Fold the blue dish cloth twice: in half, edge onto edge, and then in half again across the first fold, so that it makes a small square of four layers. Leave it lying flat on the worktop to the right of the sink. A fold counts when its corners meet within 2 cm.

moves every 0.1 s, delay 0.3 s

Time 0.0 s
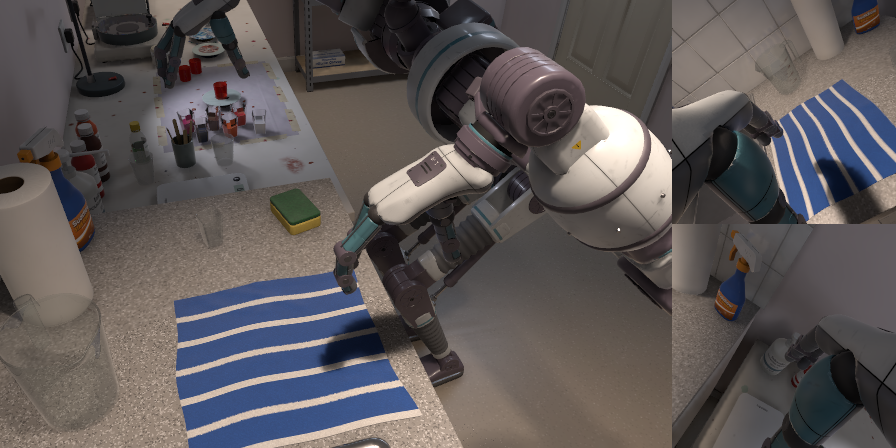C540 R443619509500600500404500472119t521486652i530630654m506630655e435580627 L525623381500600500596500528119t521514652i530370654m506370654e630645403

hold
R504501494500499500500t500503501i500497501m500496500 L500503497500501500500t500497501i500503501m500504500
R511503484500498500500t500507501i500493501m500493500 L499507493500502500500t500493501i500507501m500507500
R520506471500497500500t500510501i500490501m500490500 L499513486500503500500t500490501i500510501m500510500
R527508460500496500500t500511500i500489500m500489500 L498519481500504501500t500489500i500511500m500511500
R531509455500495500500t500510500i500490500m500489500 L498521479500505501500t500490500i500510500m500511500
R532510455500494500500t500510500i500490500m500489500e502493451 L498521479500505501500t500490500i500510500m500511500
R531510456500494500500t500511500i500490500m500489500 L498521480500505500500t500489500i500510500m500511500
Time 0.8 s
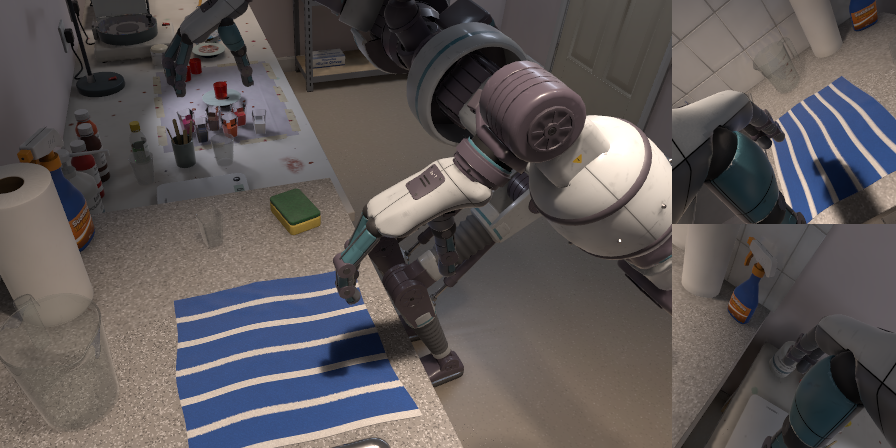C540 R449620501500600500405500469106t521495653i530620655m506622654e434579620 L524626377500600500597500525106t522505653i530380655m506378654e631645403

R531509455499494500500t500512500i500489500m500489500 L498522481499505500500t500488500i500511500m500511500
R531510455499495500500t500512500i500489500m500489500 L498523482499505501500t500488500i500511500m500511500
R531510455499495501500t500511500i500489500m500489500 L498525484500505501500t500489500i500511500m500511500
R532509455499494501500t500499500i500500499m500499500 L499526487t500501500i500500499m500501500
R532509455500494500500t500508499i500495499m500497499 L499527490t500492499i500505499m500503499e509504506
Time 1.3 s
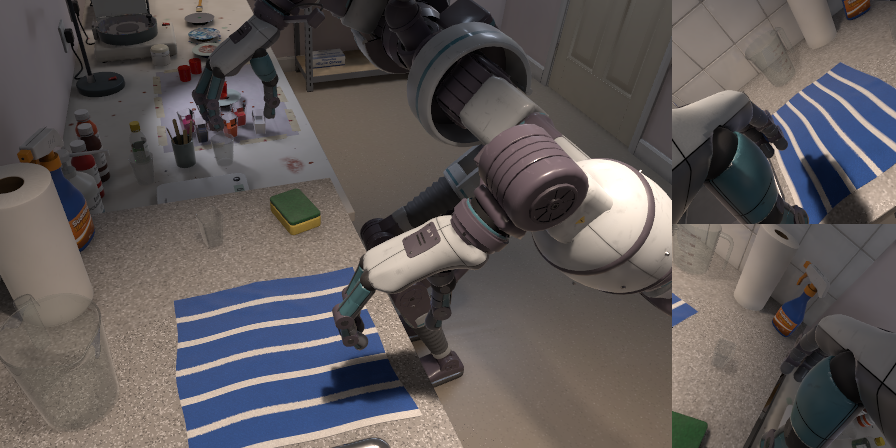C540 R465625478500600500409500459073t521511653i530604655m506605654e436576594 L523638366500600500599500515073t522489653i530396655m506395654e632647404

R531509456500495500500t500499500i500498500m500498500e517496455 L500525494t500501500i500502500m500502500
R531509456499495500500t500504500i500495500m500495500e525482460 L500523497499500500500t500496500i500505500m500505500
R531508455498494500500t500504500i500497500m500499500e527483460 L500518498t500496500i500503500m500501500
R531508455499494500500t501517498i500490499m500496499 L500513500t501483498i500510499m500504499
R530511456499494500500t500502500i500500501m500499500 L500509500t500498500i500500501m500501500
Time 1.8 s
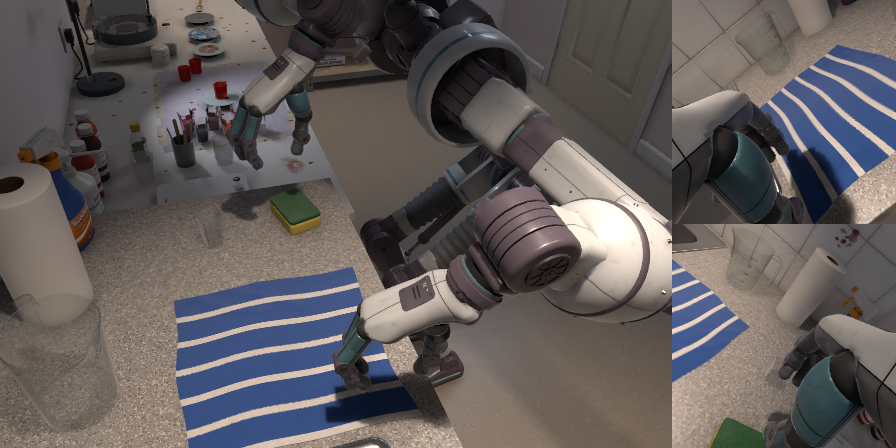C540 R482630455499600501413500451057t521519653i530596654m506597654e443576568 L523651361500600501599500512056t522481653i530404654m506403654e635650407

R529515457499495500500t500505500i500496500m500496500 Lt500495500i500504500m500504500
R526522459499496500500t499492501i500505501m500500501 Lt499508501i500495501m500499501
R523531463498497500500i500503500 Li500497500
R516536470498498500500
R509537479t500498500m500501500e506523478
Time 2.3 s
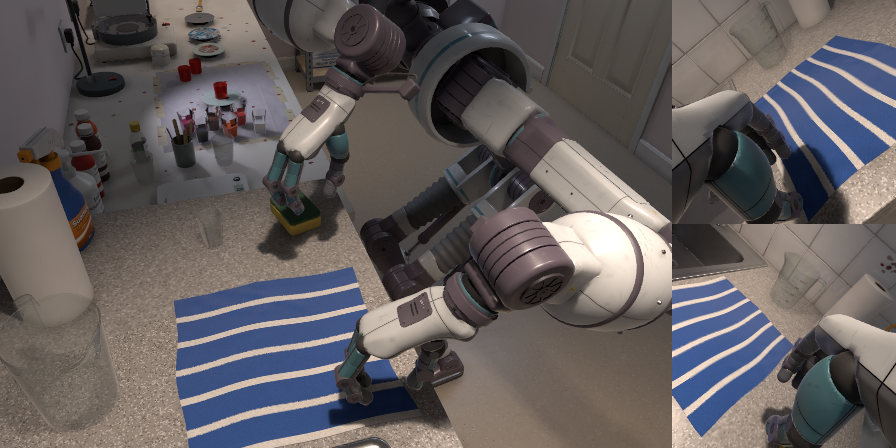C540 R498636432499600501418500443045t522527653i530591655m506593654e456573546 L522656361499600500599501512044t522473653i530409655m506407654e637652408

R504532487e501525484
R502525492e499520490
R501515496 L500500501
hold
hold
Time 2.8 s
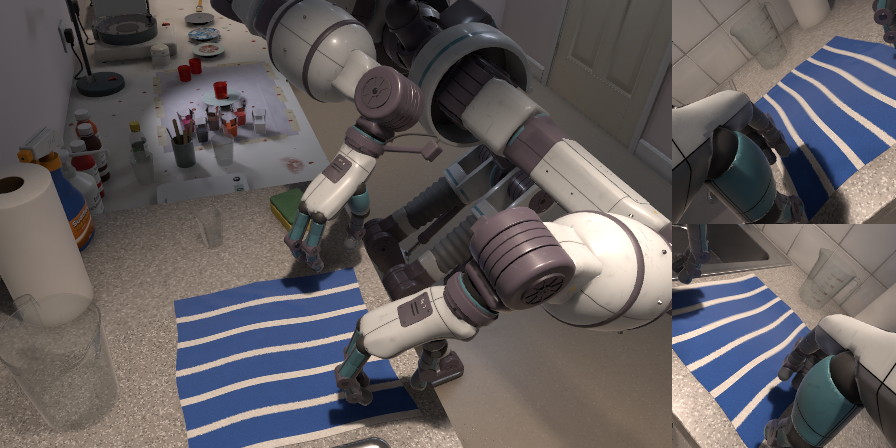C540 R505654420500600500419500441052t521522653i530594655m506594655e462584531 L523656361499600500599501512052t521478653i530406655m506406655e637651408

hold
R500501500t500501500i500499500m500499500 L500501500t500499500i500501500m500501500
R503508501t500504500i500496500m500496500 L501507502t500495500i500504500m500504500
R506515503t500505500i500494500m500495500 L501514503t500494500i500506500m500505500
R506521503t500505500i500494500m500495500 L501520503i500506500m500505500
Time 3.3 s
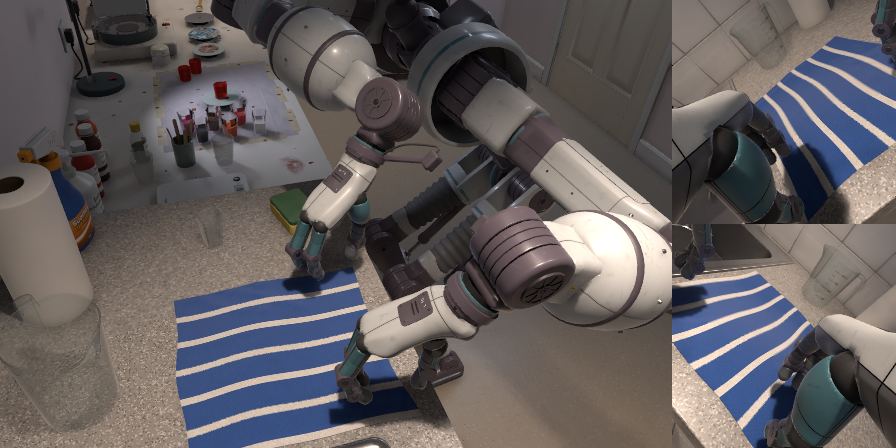C540 R506656419500600499419499441052t521522653i530594655m506594655e462587530 L523656361499600500599501512052t521478653i530406655m506406655e637652408

R503522502t500499500i500499500m500499500 L501521502t500498500i500502500m500501500
R501519501t501506499i500496499m500498499e497514497 L501519501t501491499i500506499m500504499
R500514501t500500501i500499500m500498500e496517497 L500514500t500499500i500501500m500502500
R500507500t500501500m500499500e498512497 L500507500t500496499i500504499m500503499
Rt501506499i500495499m500498499 L500503500t500503500i500498500m500500501
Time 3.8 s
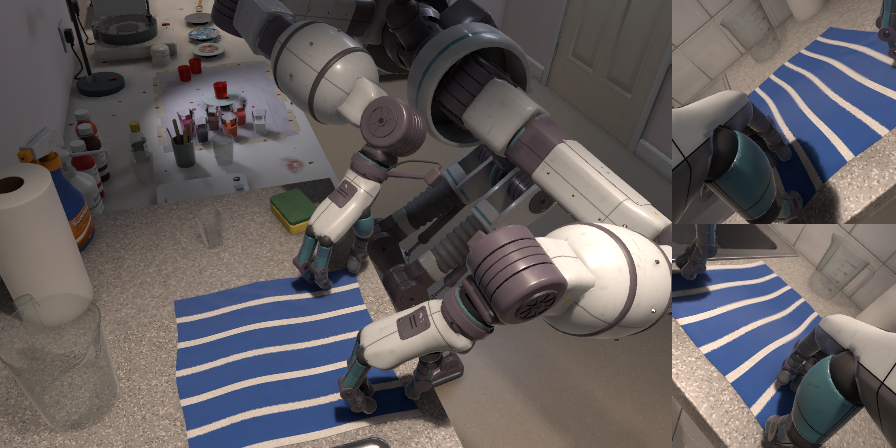C540 R508665420500600499420499441043t521526653i530589655m506589655e461590529 L523665362499600500599501512041t521473653i530412655m506411655e640654411

Rt501513498i500490498m500495499 Lt500503501
Rt501511498i500492498m500496499 Lt500504501m500499500
Rt501508499 Lt500504501
Ri500499500m500499500 L500504499t500504501
Rt500499501i500502501 L500506499t500505501
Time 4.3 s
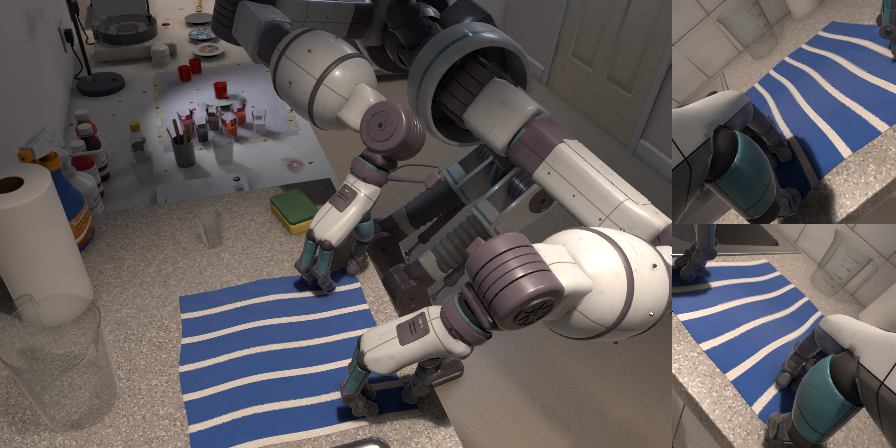C540 R508666420501600499420500441030t521533652i530581653m506585653e460594528 L523667362499600500599501512035t521469653i530414654m506413655e640655412

Rt500497501m500500501
Ri500502501
Rm500500501 Lt501505501
R499505499t500496501 Lt501506501
Lt501505501i500499500
Rt500504500i500496500m500498500 Lt501498500i500503500m500503500
Rt501515496i500489497m500494498 Lt500496500i500504500m500504500
Rt502527492i500482495m500490497
Rt503526491i500484494m500490497 L500505498i500504500m500504500
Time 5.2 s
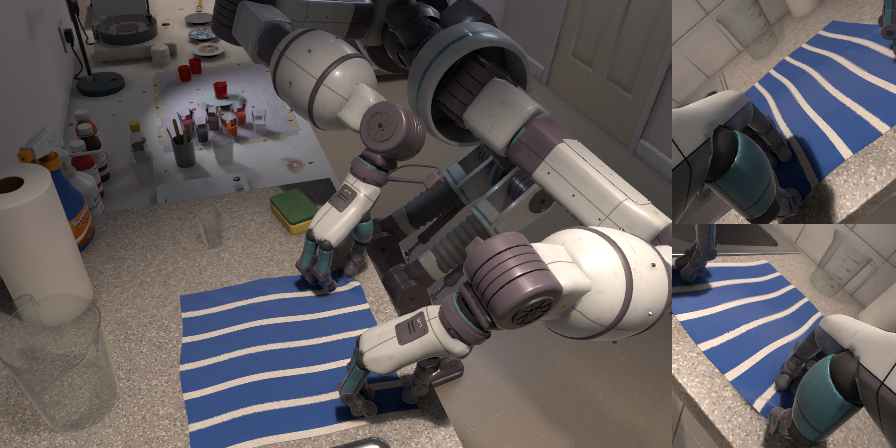C540 R508666420500600499419499441025t522536652i530580654m506583654e460594528 L523667363500600500599500512037t521470653i530413654m506412654e640655411

Ri500489496m500493498 Lt500496500i500504500m500504500
Rt502513495i499490496m500495499 L499505499t500496500m500504500
Rt502513495i499488496m500496499 Lt500495500i500504500m500504500
Rt502514495m500496500 Lt500495500i500504500m500504500
Rt503514495i500487496m500496500 Lt500494500i500504500m500504500
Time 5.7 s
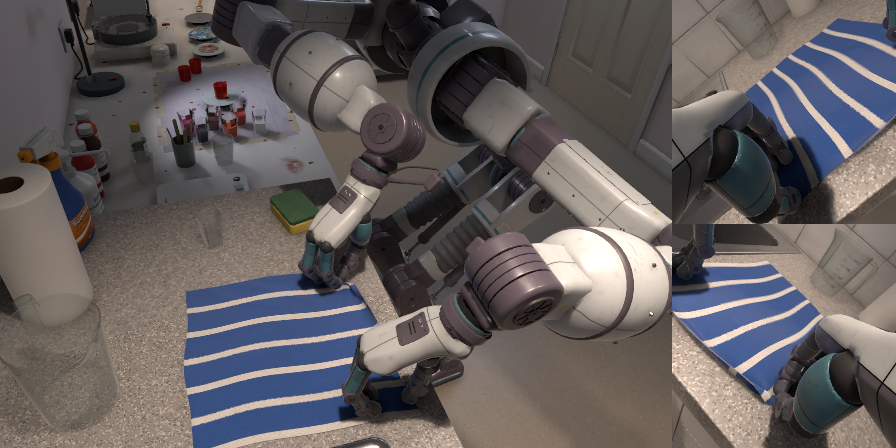C540 R508667420500600499419499441000t523554647i530568651m506572651e460594528 L523666362500600500599500512029t521468653i530418654m506418654e640655411

Rt503514494i500486495m500495499 Li500504500m500504500
Rt503515494i500485495m500495499 Lt501493499i500504500m500504500
R499503499501499500500i499484494m500495498 Lt501492499i500504500m500504500
Rt503516494 L499505498i500504500m500504500
R500503499t503517493i498484493m501494498 Li500505500m500504500
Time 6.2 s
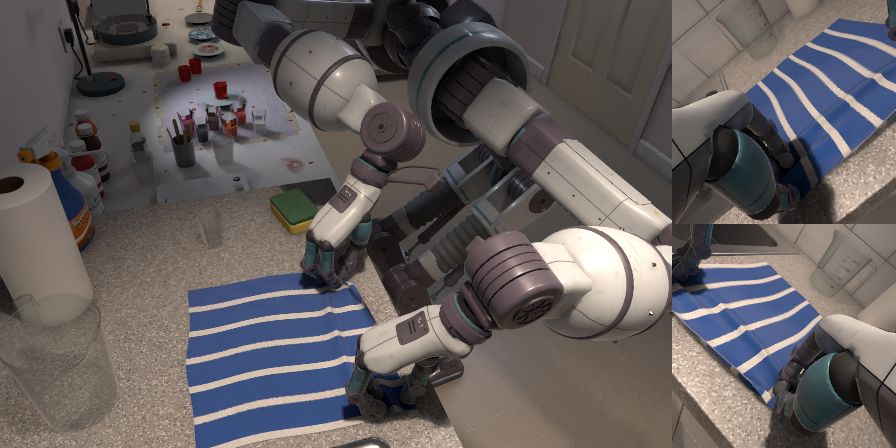C540 R508667420500600498419499441000t522556648i530567652m506568651e460594528 L523666363500600500599500512021t521465654i530424654m506424654e640655411

Rt504518492 L499504499t500495500i500505500m500504500
Ri499483493 Lt500495500i500505500m500504500
Lt500495500i500505500m500504500
Lt500494500i500505500m500505500
Rt504519492m500494498 Lt500493500i500506500m500505500
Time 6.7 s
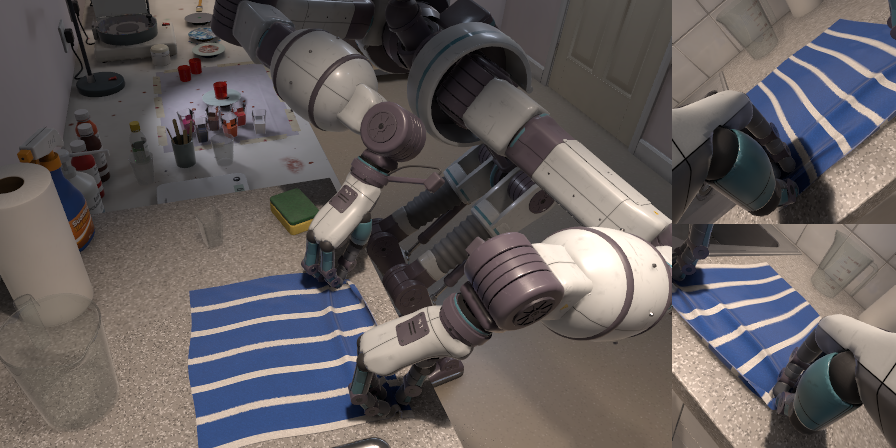C540 R508666420500600499420499440000t521556649i529567653m506566652e460594528 L523666362500600500599500512008t521459653i530430655m506430654e640655411

R498502500i501482493 L499503499t500493499i500506499m500505500
R498496500 L499498499t500491499m500504500
R498490499t504520491i500482492m501494497 L498491499t500493499i500504499
R496483498t504520491i497482492m501493497 L495483498t501487496i499509497m500502498
R492478498 L491478498t503475491i499518493m500507496
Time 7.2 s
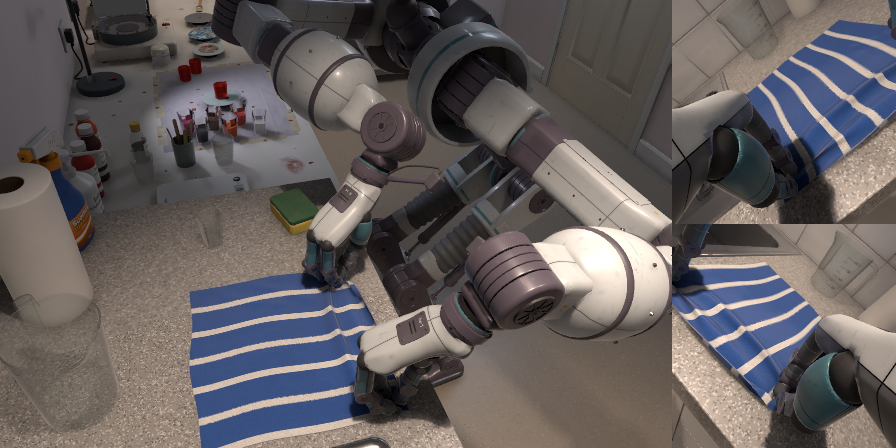C540 R508666420500600499420499440000t521555649i529566653m506566652e460594528 L523666362500600500599500512000t521455654i530436655m506437655e640655411

R485476497m500493497 L486477497t504464484i498525489m501511494
R483480496t504521491 L484480496t505464484i498525488
R490489497 L489488497i497520490
R497496499
Rt505522490i502480491
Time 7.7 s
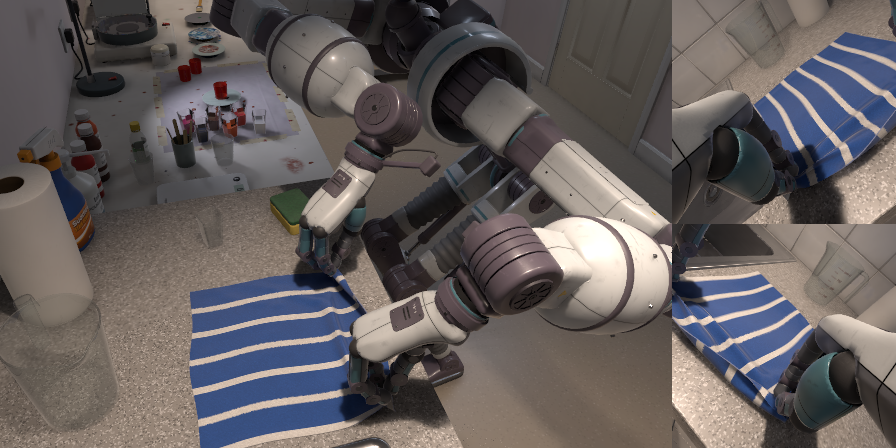C540 R504657419499600499420499440000t520555649i527567654m506565653e460590531 L520658361499600500599501511000t521449653i531441654m506439654e636652408

Ri502479491m501493496 L501500500t506469486
hold
Lt502501501i499496501m499495501
Li499496500
hold
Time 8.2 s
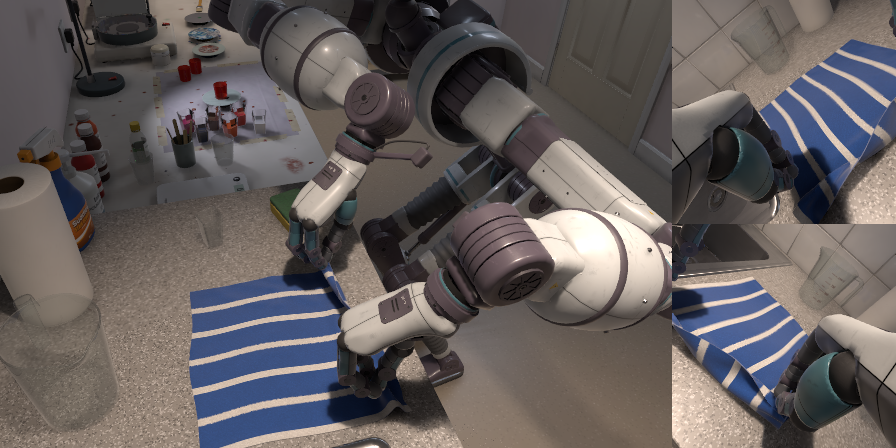C540 R502654418500600499420499440000t520556650i527567654m506565653e459589532 L517655361499600500599501512000t519447653i530439654m507440654e633650405

Lt502498499i500502499m499499500
Lt503490496i500507497m500503498
Lt503491497i500507498
Lt502496498i500504498m500502499
Lt501499500i500501500m500501500
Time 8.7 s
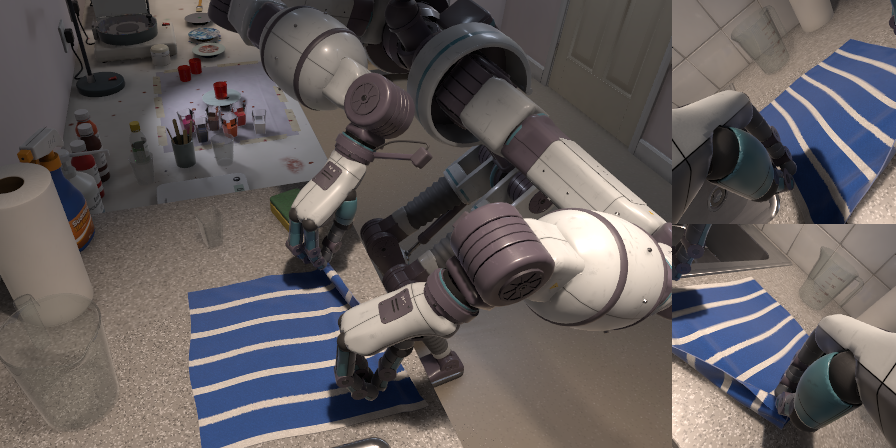C540 R502655418499600499420499440000t520555650i526567654m506565653e459589532 L517655361499600500599501512000t520448653i530435655m506436655e633650405

Lt501500499
Lt501498500
L502501500t501503500i500497500m500496500
L503501501t501514501i501485502m500487501
L505502502t501523500i501479500m500482501
L506503504t501522500i500481500m500480500e506502504
L508504504t500513500i499488499m500486500e507503505
L508504504e509502506
L508505504t501501500i499498499m500497500e508504506
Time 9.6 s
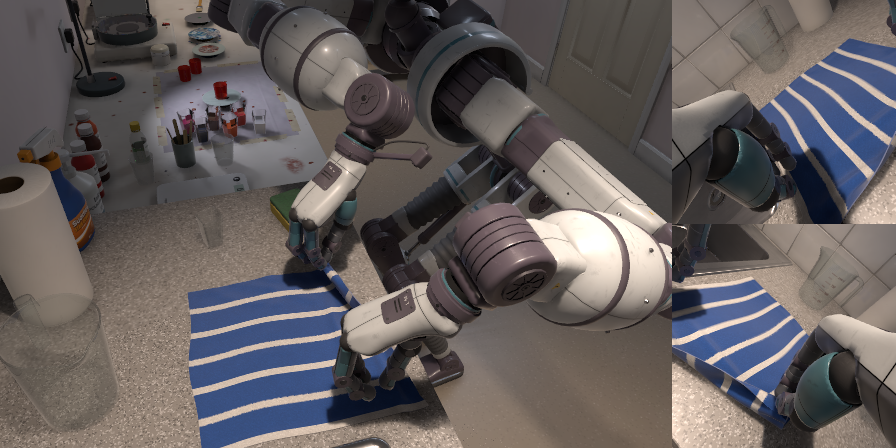C540 R502655418500600499420499440000t520555650i526567654m506565653e459589532 L518655361499600500599501512015t521460653i531423656m506426655e634651406

L507507504
L506508503
L504507502
L504507502
L503507501
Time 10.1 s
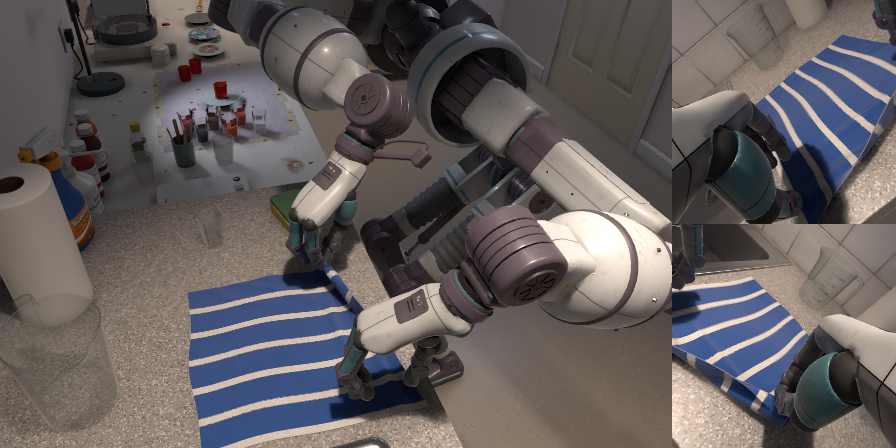C540 R502655418500600499420499440000t520555650i526567654m506565653e459589532 L522658363499600500599501512040t521472653i530412654m506412655e638652409

L502508500
L500508500
L500509500
L500509500
L500509500
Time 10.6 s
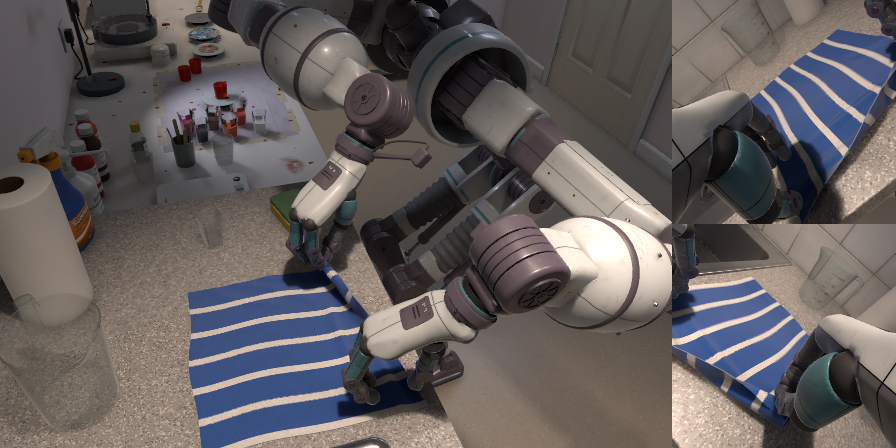C540 R502655418500600499420499440000t520555650i526567654m506565653e459589532 L524662364499600500599501512040t522472653i530412654m506412655e640654411

L500509500
L500507500
L500505500
hold
hold
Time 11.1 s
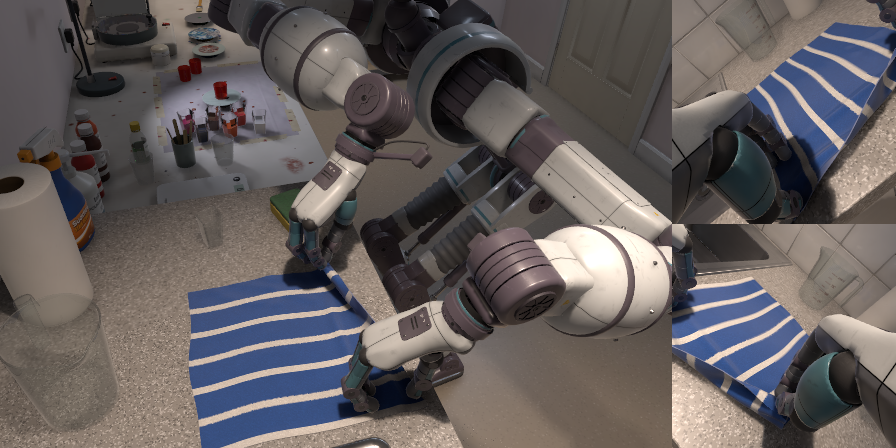C540 R502655418500600499420499440000t520555650i526567654m506565653e459589532 L524666364499600500599501512040t522472653i530412654m506412655e641656412

Lm500501500
Lt500496500i500503500m500505500
Li500504500
Lm500505500
Lt500496500i500504500m500505500
Lt500496500i500504500m500505500
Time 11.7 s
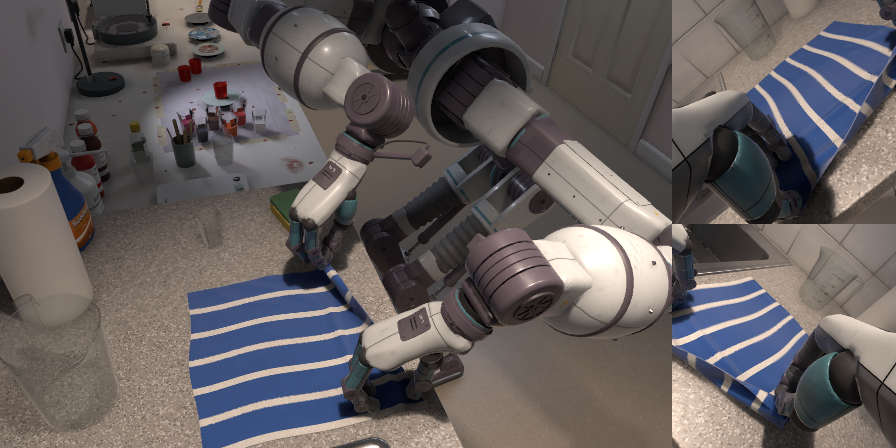C540 R502654419499600499420499440000t520555650i526567654m506565653e459589532 L524667364500600500599500512038t521472653i530413654m506414654e641656412

Lm500505500
Lt500495500i500504500m500505500
Li500504500m500505500
Lt501494500m500505500
Lt501494500i500504500m500505500
